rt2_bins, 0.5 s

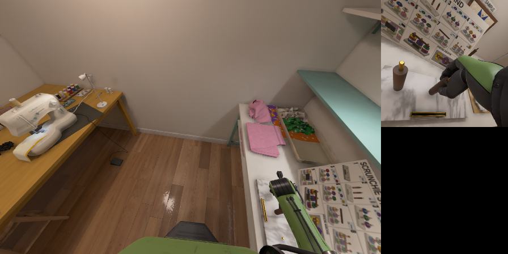R 281 -436 867, 0 -1 -100, -42 -91 1, 17, tips 15 31 124, 24 62 125, 6 62 125, -10 43 56. Base. Head 5 48. Camera 129 7 1584, 67 6 -74, 9 -100 0

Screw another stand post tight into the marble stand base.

0 128 128 128 128 128 128 192 125 115 131 129 137 130 128 134 130 128 128 128 128 128 128 128 128
